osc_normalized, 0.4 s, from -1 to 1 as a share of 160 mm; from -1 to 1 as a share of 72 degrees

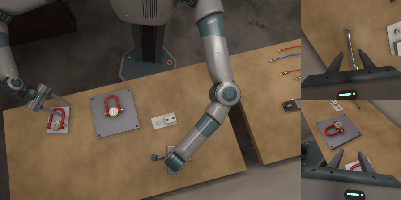R 584 -357 985, 20 62 -76, 95 -31 0, 60. L 766 227 914, 4 1 -100, -99 -13 -4, 64. Camera 694 118 1976, -22 -3 -98, -13 99 0

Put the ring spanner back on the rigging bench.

[0.000, 0.000, 0.000, 0.000, 0.000, 0.000, 0.06, -0.226, 0.006, 0.242, -0.008, -0.175, 0.000, -0.64]
